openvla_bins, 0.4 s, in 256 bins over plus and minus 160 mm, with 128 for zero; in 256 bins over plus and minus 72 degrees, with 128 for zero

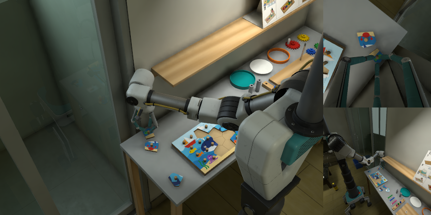R -58 90 1584, 5 64 76, -67 -54 50, 22, tips 0 -17 199, 15 9 199, -16 9 200. Base. Camera 1262, -4 -68 -73

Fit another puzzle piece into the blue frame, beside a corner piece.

128 137 137 128 128 128 19 128 131 128 124 126 128 131 126 128 128 128 128
